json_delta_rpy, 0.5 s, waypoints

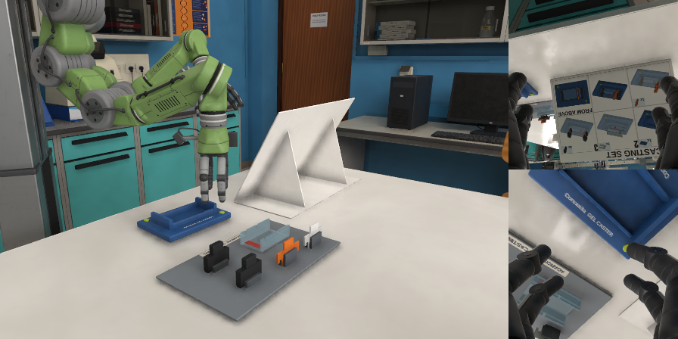R 362 -443 998, 0 1 -100, 30 95 1, 74, tips 18 -49 147, 18 41 147, -18 41 147, -18 -41 147. L 484 18 1129, 24 -48 -85, 93 35 7, 126, tips 18 74 147, 18 -74 147, -18 -74 147, -18 74 147. Base. Camera 179 -1302 1297, 30 91 -28, 95 -31 0

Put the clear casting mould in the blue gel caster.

{"right": {"position": {"x": 55.3, "y": -76.1, "z": -5.7}, "rotation": {"roll": -0.6, "pitch": 0.0, "yaw": 33.8}, "grip": 0.65, "thumb": {"thumb_x": 0.0, "thumb_y": 0.0, "thumb_z": -1.0}, "index": {"index_x": 0.0, "index_y": 8.0, "index_z": 0.0}, "middle": {"middle_x": 0.0, "middle_y": 8.0, "middle_z": 0.0}, "ring": {"ring_x": 0.0, "ring_y": -8.0, "ring_z": 0.0}}, "left": {"position": {"x": -0.1, "y": -0.2, "z": 0.0}}}
